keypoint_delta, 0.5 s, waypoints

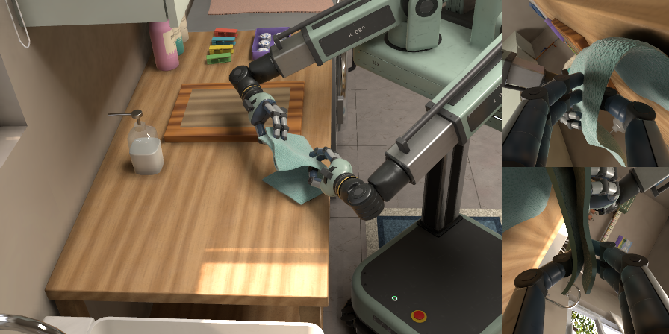R -18 930 1269, 34 13 -93, 53 -84 8, 4, tips 0 -14 147, 12 7 148, -12 7 148. L 70 980 1228, -37 23 90, -57 71 -41, 3, tips 0 12 146, 12 -8 148, -12 -8 148. Camera 1051, -6 62 78, 100 9 0

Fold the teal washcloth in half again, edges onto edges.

R494498493501535512492540503t500512495i500489496m500491497 L502503501506503501497507497t500488495i500511496m500510496
